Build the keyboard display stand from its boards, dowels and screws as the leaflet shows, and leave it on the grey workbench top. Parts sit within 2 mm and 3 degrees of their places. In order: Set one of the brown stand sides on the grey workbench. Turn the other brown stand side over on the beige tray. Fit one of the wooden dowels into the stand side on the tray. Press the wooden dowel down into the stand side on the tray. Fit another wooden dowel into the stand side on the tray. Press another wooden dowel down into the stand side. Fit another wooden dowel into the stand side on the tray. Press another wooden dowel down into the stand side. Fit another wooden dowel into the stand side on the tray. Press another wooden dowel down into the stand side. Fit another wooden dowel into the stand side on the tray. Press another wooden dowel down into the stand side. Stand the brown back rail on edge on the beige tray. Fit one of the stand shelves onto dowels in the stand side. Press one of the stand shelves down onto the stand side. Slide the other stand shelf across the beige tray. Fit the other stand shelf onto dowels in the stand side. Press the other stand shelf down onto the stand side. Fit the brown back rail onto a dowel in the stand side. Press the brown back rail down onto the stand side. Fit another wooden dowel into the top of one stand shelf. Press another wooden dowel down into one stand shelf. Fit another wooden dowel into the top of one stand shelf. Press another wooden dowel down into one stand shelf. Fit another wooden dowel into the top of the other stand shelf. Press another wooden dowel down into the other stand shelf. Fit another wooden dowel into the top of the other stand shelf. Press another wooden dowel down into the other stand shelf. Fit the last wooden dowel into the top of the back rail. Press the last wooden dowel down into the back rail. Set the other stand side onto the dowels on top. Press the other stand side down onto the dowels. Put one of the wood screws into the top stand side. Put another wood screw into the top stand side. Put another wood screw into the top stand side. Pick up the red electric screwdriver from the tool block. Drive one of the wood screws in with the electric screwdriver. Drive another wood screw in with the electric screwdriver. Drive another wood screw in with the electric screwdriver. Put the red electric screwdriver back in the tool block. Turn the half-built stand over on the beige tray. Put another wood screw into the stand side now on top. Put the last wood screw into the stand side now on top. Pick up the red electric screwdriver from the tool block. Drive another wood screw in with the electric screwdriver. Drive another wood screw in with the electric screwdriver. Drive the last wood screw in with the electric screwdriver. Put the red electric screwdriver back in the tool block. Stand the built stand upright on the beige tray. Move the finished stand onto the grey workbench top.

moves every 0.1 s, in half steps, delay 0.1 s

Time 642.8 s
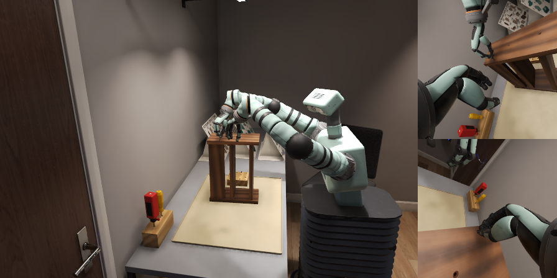C518 R511616610500600500417500445001t513532604i520547605m506545605e587592665 L525607571496600505563506422030t513482604i518440606m503439605e576591492

R504496501t500493500i500509499m500511499
Ri499504500m499505500
Ri499501500m500501500
Ri500499500m500499500
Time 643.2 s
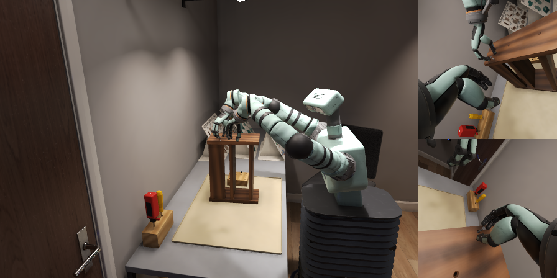C518 R511615610500600500417500445021t513524604i520557605m506557605e587592665 L525607571496600505563506422030t513482604i518440606m503439605e576591492

Rm500498500
R504496501
R504486501
R504476501
R504474501
R504474501
